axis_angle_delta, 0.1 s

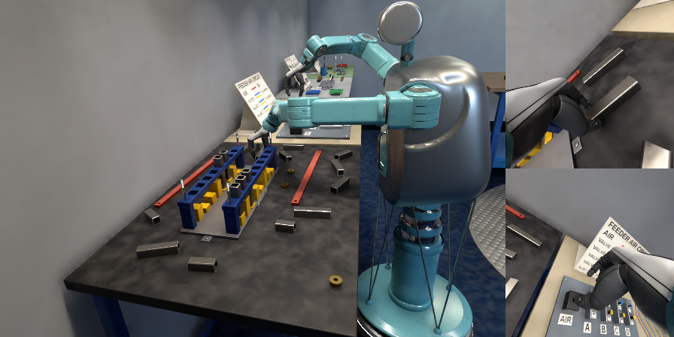R 516 -302 222, 0 0 -100, 94 -34 0, 28, tips 15 17 124, 15 76 125, 7 44 74. L 624 -33 19, 0 0 -100, -100 4 0, 9, tips 15 -30 124, 15 -64 125, 7 -44 64. Base. Camera 243 1163 502, 30 -87 -39, -95 -29 -8

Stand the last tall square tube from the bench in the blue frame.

right position: 0.0 0.0 0.0; gripper: 2.8; thumb: 0.0 0.0 0.0; index: 0.1 0.0 0.0; middle: 0.0 0.0 0.0
left position: 0.0 -0.1 0.8; rotation: 1.00 0.00 0.00 1.0; gripper: 0.0; thumb: 0.3 -3.2 -1.4; index: 0.6 3.0 -1.3; middle: 0.0 -0.1 -0.1
base: 0.0 0.0 0.0
